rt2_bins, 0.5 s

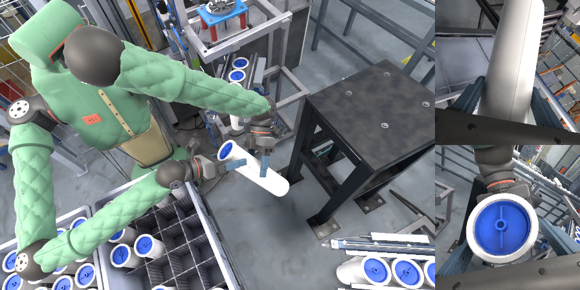R 619 381 1099, 3 94 -35, 76 21 61, 100. L 662 438 1026, 62 -48 -62, 76 20 62, 69. Camera 962 271 1792, -51 10 -85, 42 90 -14

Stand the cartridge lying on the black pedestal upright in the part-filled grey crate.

0 128 134 125 128 128 128 23 127 128 128 128 128 128 118
